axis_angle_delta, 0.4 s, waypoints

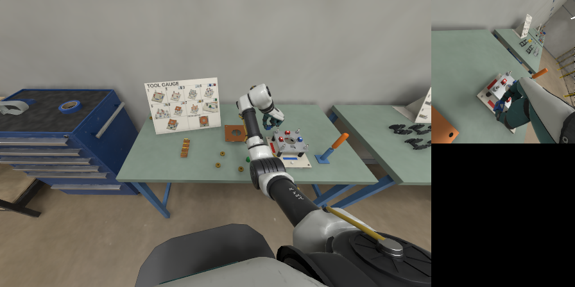R 563 -407 1002, 0 1 -100, 0 -100 -1, 9, tips 15 30 124, 15 63 125, 7 45 62, -10 42 56, -22 41 51. Base. Head -12 48. Camera 74 -20 1502, 65 -14 -75, -21 -98 0

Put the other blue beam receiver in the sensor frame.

position: 0.0 0.0 0.0; gripper: 0.0; thumb: 0.1 1.6 -0.5; index: 0.2 -1.5 -0.5; middle: 0.0 0.0 0.0; ring: 0.0 0.0 0.0; little: 0.1 0.0 0.0
base: 0.1 0.6 -8.7
